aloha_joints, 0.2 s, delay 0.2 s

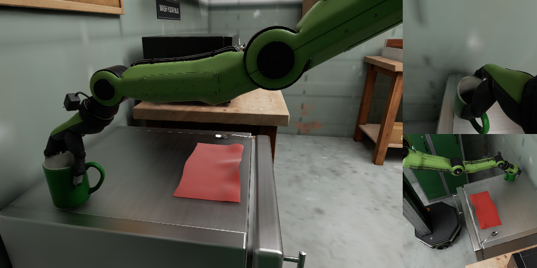R joints 53 0 33 -45 27, 763 -142 74, 11 27 -96, 93 -36 0, 71, tips 16 5 124, 21 90 125, 4 91 125, -13 86 122. Torso joints 796. Camera 389 282 354, 18 -91 -37, -98 -19 -2
[0.923, 0.002, 0.570, -0.791, 0.471, 0.73, 0.016, 0.005, 0.124, 0.021, 0.090, 0.125, 0.004, 0.091, 0.125, -0.013, 0.086, 0.122, 0.796]

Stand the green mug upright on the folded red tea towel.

[0.910, 0.002, 0.655, -0.861, 0.470, 0.58, 0.016, 0.039, 0.119, 0.020, 0.068, 0.124, 0.004, 0.080, 0.124, -0.013, 0.082, 0.121, 0.796]
